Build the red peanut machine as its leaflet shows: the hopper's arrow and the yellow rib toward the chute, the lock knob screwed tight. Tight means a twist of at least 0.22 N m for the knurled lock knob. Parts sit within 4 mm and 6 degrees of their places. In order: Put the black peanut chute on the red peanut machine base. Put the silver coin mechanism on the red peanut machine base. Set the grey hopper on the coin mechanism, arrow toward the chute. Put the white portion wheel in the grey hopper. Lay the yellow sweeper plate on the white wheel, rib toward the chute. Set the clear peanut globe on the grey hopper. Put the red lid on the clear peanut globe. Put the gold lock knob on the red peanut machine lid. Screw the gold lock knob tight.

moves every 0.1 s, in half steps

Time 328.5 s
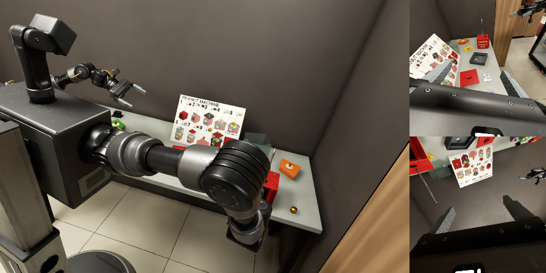C532 R545634412489515598401489490110e522569330 L435626525591531474464531412110e316630532

hold
B500500504
B500500514
B500500527
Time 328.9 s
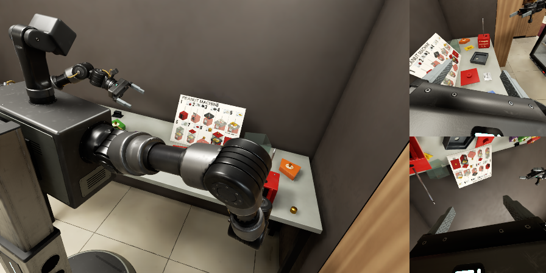C532 R545634414487515598401489489110e523569332 L433626525592531475466531411110e313630531

R498500504 L496500503 B500500540
B500500552
R498498504 B500500561
R499498502 L497500501 B500500569
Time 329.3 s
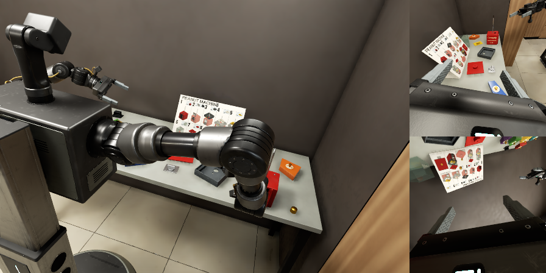C532 R540634442470515594405489472110e532569352 L410626532595531492482531407110e295630518

B500500574
R497500501 B500500575
L498500499 B500500574
B500500570
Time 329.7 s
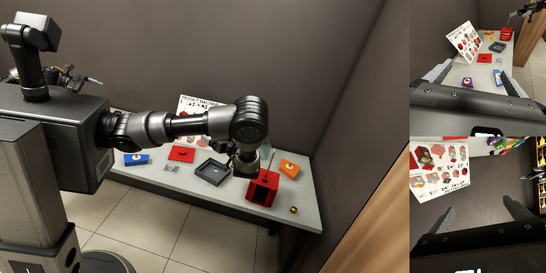C532 R526634475450515585413489451110e538569386 L379626534594531513503531405110e270630495

B500500565
B500500556
B500500547
R501500498 L503500499 B500500534
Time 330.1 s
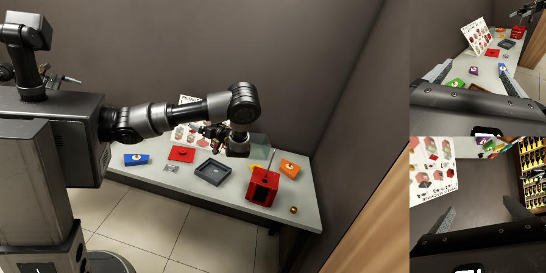C532 R513634495438515577422489439110e538569412 L359626531591531527517531406110e255630473

R504500497 B500500521
B501500508
R504500497 L504498500 B509500501
B522500499
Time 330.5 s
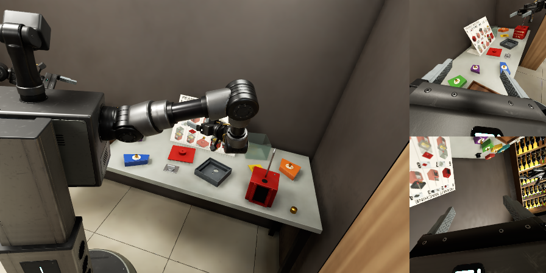C532 R509634500435515575424489436110e537569420 L354626530590531530521531407110e252630469

B536500499
B548500499
B555500500
B559500500
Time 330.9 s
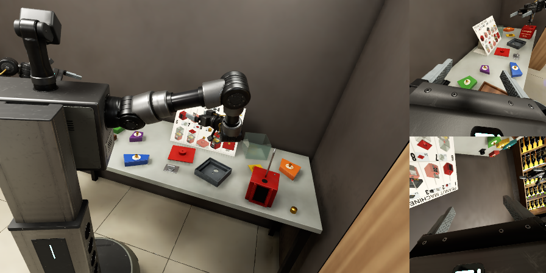C532 R506634523435516575424489436110e535569439 L352627554590531530521531407110e250630489

B558500500
B555500499
B547500499
B537500500
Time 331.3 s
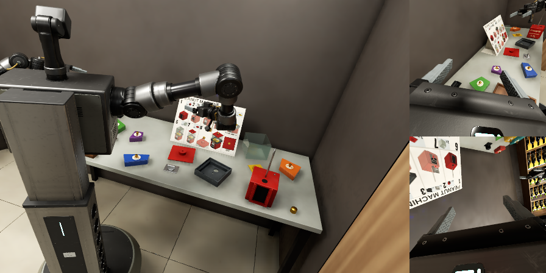C532 R504634543435516575424489436110e532569461 L349627574590531530520531407110e247630512

L500498496 B522500500
hold
hold
hold
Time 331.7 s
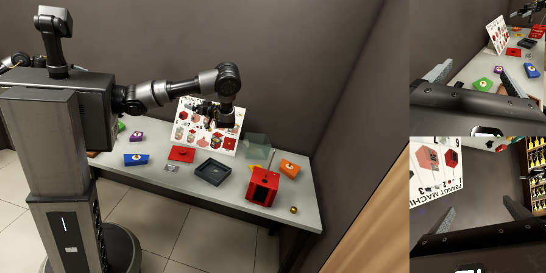C532 R504634547435515575424489436110e531569467 L349626578590531530520531407110e246630518

hold
hold
hold
hold
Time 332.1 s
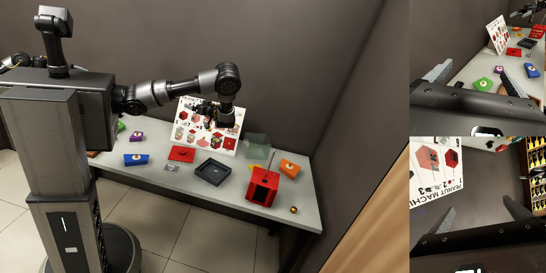C532 R503634548435516575424489436110e531569467 L349627579590531530520531407110e246630517

hold
hold
hold
R487482521499500506476
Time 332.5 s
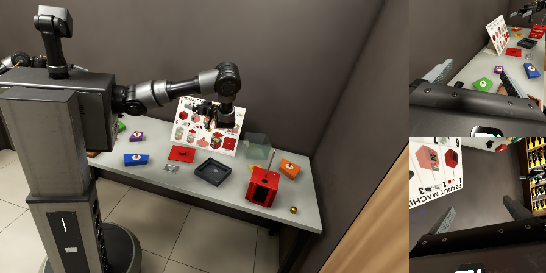C532 R503634548435515575424489436110e531569467 L349626579590531530520531407110e246630517

R473464540497498514500
R458446562493498523500
R450438573491498531500
R445436578488498537500
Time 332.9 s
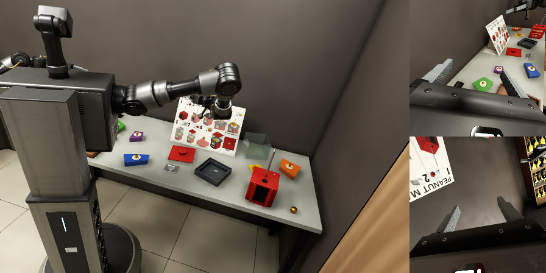C532 R494623561432507573429472436086e531570469 L349626579590531530520531407110e246630517

R444440575487498538500
R443446572487500538500
R444450570486500538500
R443454568483500538500
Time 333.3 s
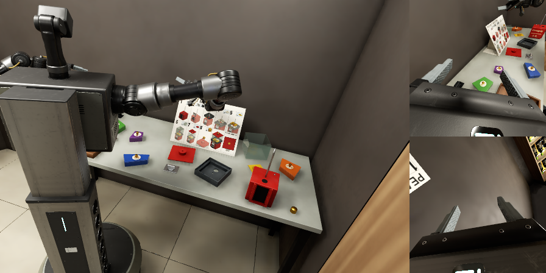C532 R483612576431495572440447439086e534577474 L349626579590531530520531407110e246630517

R442460567483500538500
R438466565481500537500
R440470561480500535500
R438474561479502537500
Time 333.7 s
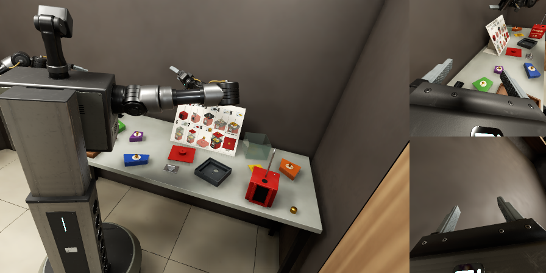C532 R471605590433487573458426448086e536589482 L349626579590531530520531407110e246630517

R436480560480502535500
R434484559478502534500
R435488557477502533500
R434496554474504534500
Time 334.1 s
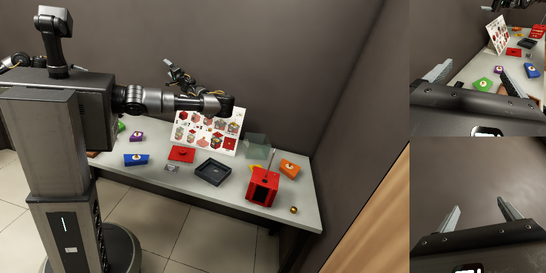C532 R457602602438482576478411461086e535608494 L349626579590531530520531407110e246630517

R430500554474504534500
R429504552475504532500
R427508551473504531500
R429514547471506530500
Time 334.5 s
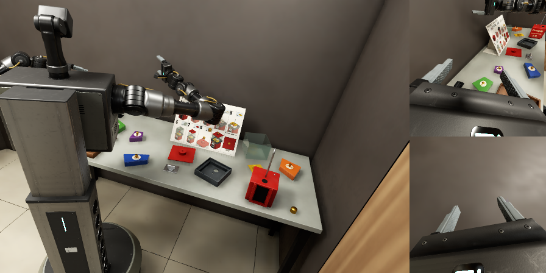C532 R443603613444483581499402479086e528625511 L349626579590531530520531407110e246630517

R428518544471506530500
R427524542472506529500
R428528540470508528500
R428534535470508528500
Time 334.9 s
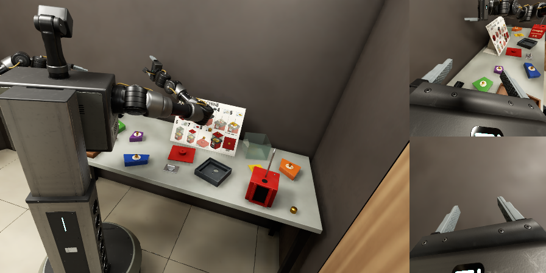C532 R430608621450488586517401496086e515636526 L349626579590531530520531407110e246630517

R431534535470508528500
R433538531470510528500
R432542528469512525500
R434546525469512525500e426528545
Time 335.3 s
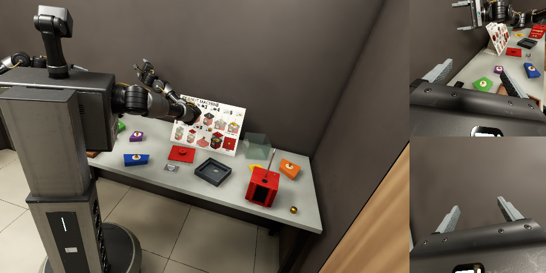C532 R416616628458498591536408514086e500644538 L349626579590531530520531407110e246630517

R436546524471512526500e426526539
R438552520469514525500
R440556517470516523500
R443558516470516523500
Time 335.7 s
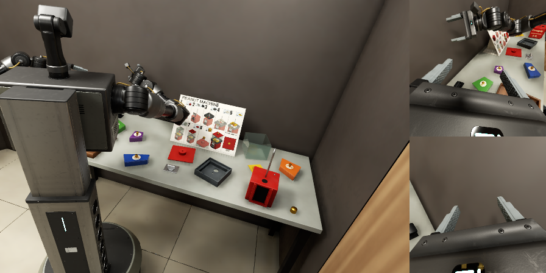C532 R402628633467512594556423529086e484650545 L349626579590531530520531407110e246630517

R444560512470518523500
R448558510473518522500
R447562507473520522500
R450564506473522522500
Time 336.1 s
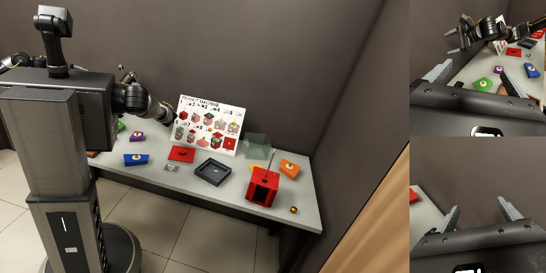C532 R391640635477526594572440535086e468657548 L349626579590531530520531407110e246630517

R452566502473522522500
R457564501473522522500
R461566498476524521500
R463566497477526520500
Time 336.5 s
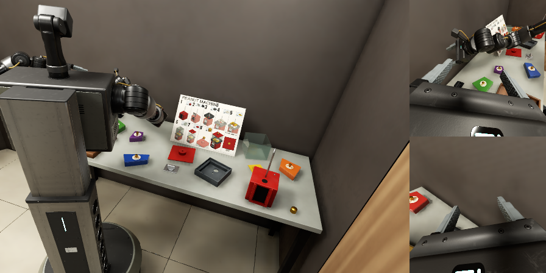C532 R382654635487540591586459531086e453660549 L349626579590531530520531407110e246630517

R466566496476526521500
R468568493478528522500
R471570490480528521500
R474568489481530520500
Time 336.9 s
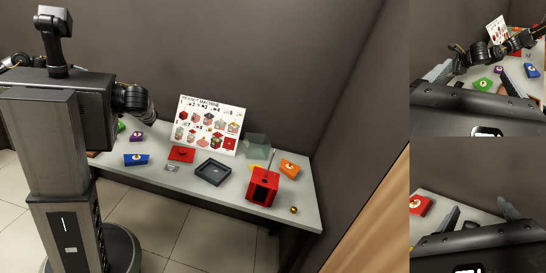C532 R376669634497552585596477518086e441661549 L349626579590531530520531407110e246630517

R478570486481530520500
R481568484484532519500
R485568481484532519500
R488562483487532518500
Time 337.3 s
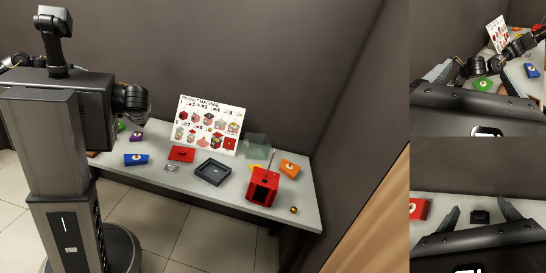C532 R372683631508562578600492497086e430662547 L349626579590531530520531407110e246630517

R493558483489530517500
R496548489494522512500
R498542495495516509500
R502540505e487508491
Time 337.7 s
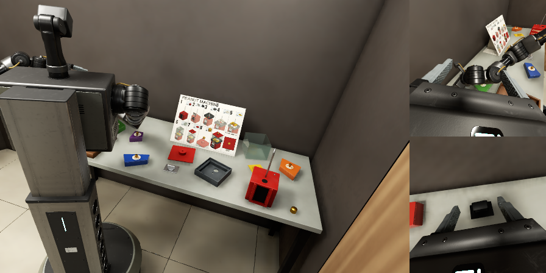C532 R371693629514567573598500482086e423664544 L349626579590531530520531407110e246630517

R503538513
R504526511
R500510504
hold
hold
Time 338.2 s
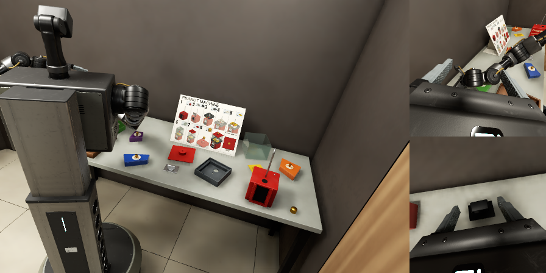C532 R371698631514567573598500482086e422665543 L349626579590531530520531407110e246630517

hold
hold
R502522505500500500485
R503540513
R502544514
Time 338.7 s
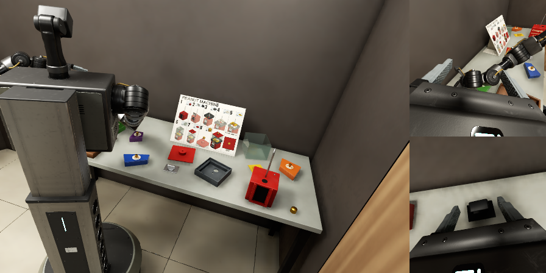C532 R371702632514567573598500482079e420665542 L349626579590531530520531407110e246630517

R501530512
R501516507
hold
hold
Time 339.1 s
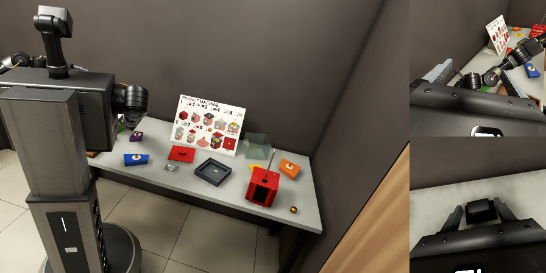C532 R372706634514567573598500482071e418666541 L349626579590531530520531407110e246630517

hold
hold
R500500500499500502460
R500500500499500502460
R501500498500500500460
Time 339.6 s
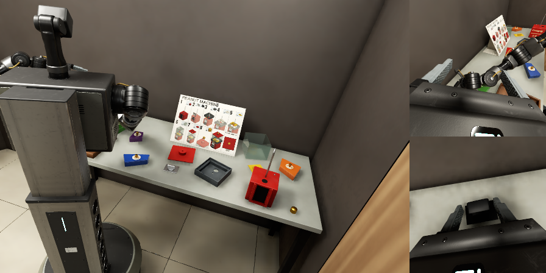C532 R372706634513567573598500482069e418666541 L349626579590531530520531407110e246630517

R501500498500500500460
R502500501500500500460
R502500501500500500490
R500482500500500500490
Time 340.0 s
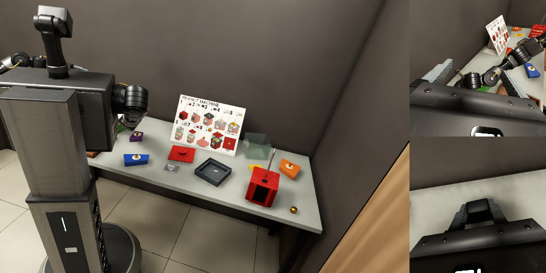C532 R372706634513567573598500482047e418666541 L349626579590531530520531407110e246630517

R500452500500500500490
R500430500
R500430500
R500448500
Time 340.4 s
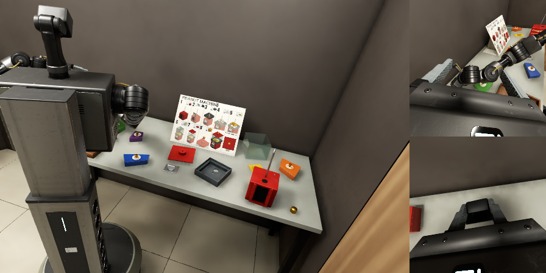C532 R372693634513567573598500482047e421663544 L349626579590531530520531407110e246630517

R500472500
hold
hold
hold
R500492500e502492501 L500492500e500494500
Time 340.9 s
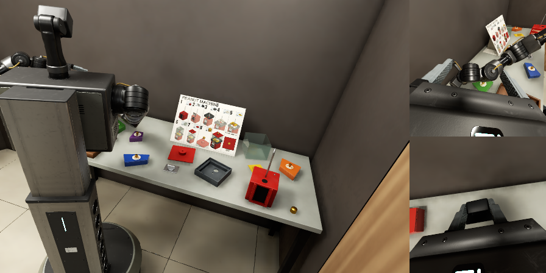C532 R372691634513567573598500482047e421662545 L349626579590531530520531407110e246630517

R500482500e502480501 L500482500e500482500
R500466500e502466501 L501468498e500468500
R501456498e502458501 L501456498e500458500
R501446498e501452503 L501446498e499450502
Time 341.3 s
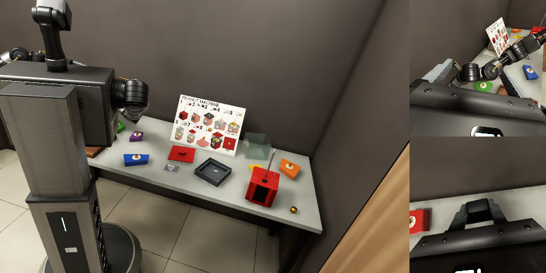C532 R372683634513567573598500482047e422656545 L349619579590531530520531407110e246624517

R500444500e501450503 L500442500e501446503
R502448501e501452503 L500448500e499450502
R502452501e499454502 L500452500e500454500
R500454500e500456500 L500456500e500456500
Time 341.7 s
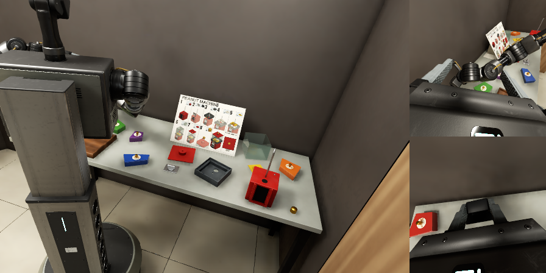C532 R372673634513567573598500482047e422646546 L348608579590531530520531407110e246614518

R498458499e498458499 L501458498e500458500
R500460500e500458500 L501460498e500458500
R501460498e500458500 L500458500e500458500
R501456498e500456500 L500456500e500456500
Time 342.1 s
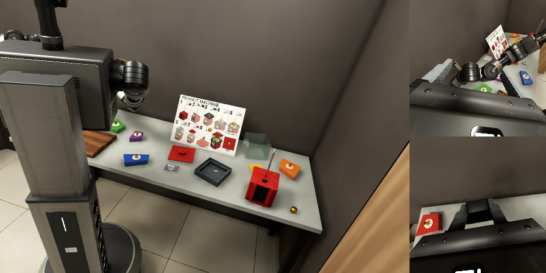C532 R372665634513567573598500482047e422637546 L348601579590531530520531407110e246605518

R500456500e500456500 L500456500e500456500
R500456500e500456500 L501456498e500456500
R500458500e500458500 L500458500e500458500
R500460500e500460500 L500460500e500460500
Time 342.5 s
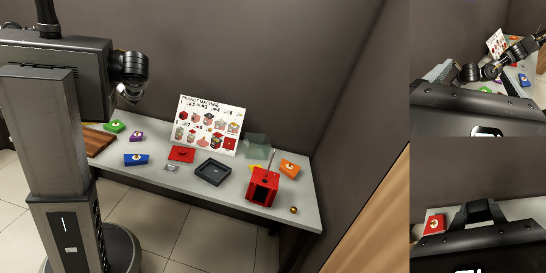C532 R372656634513567573598500482047e422628546 L349592579590531530520531407110e246596518

R500466500e499462497 L500468500e501464498
R501480498e498472495 L501480498e499476497
R501492498
L500500500
